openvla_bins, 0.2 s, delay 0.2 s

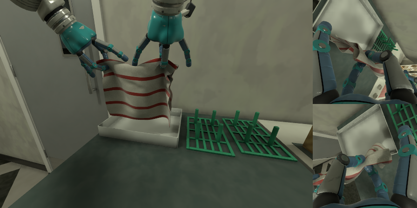R 16 -114 342, -4 56 83, 5 83 -55, 0, tips 0 -8 121, 76 0 122, 0 4 118, -75 0 121. L -154 -115 382, 50 58 65, 15 -79 59, 0, tips 0 9 122, 75 0 122, 0 -1 117, -76 0 122. Base. Head 6 20. Camera 285, 0 -94 -34

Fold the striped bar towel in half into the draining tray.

126 129 128 128 128 128 0 128 128 128 128 128 128 128 128 128 128 128 128 127 126 128 129 128 132 0 128 128 128 128 128 128 128 128 128 128 128 128 128 128 128 128 128
